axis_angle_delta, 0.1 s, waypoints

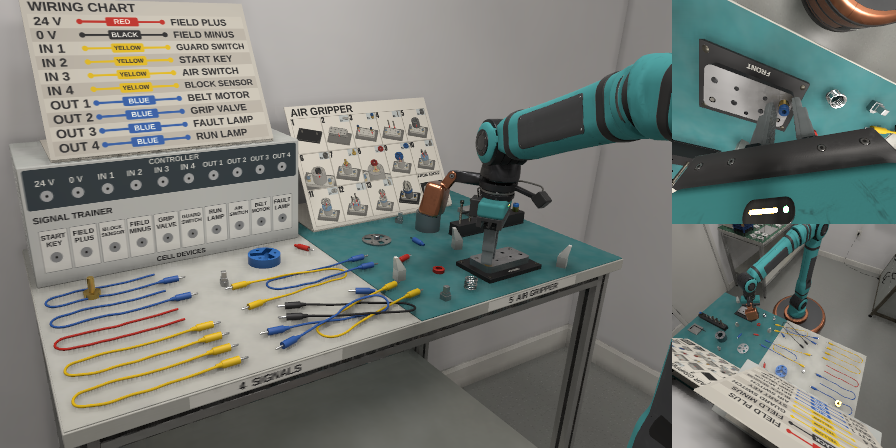R 562 17 41, 0 1 -100, -83 56 1, 23. Base. Camera -397 497 485, 92 -17 -35, -17 -98 2

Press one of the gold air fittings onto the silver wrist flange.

position: 0.0 0.0 0.4; rotation: -0.79 -0.25 0.56 0.7
base: 0.0 -0.1 0.0
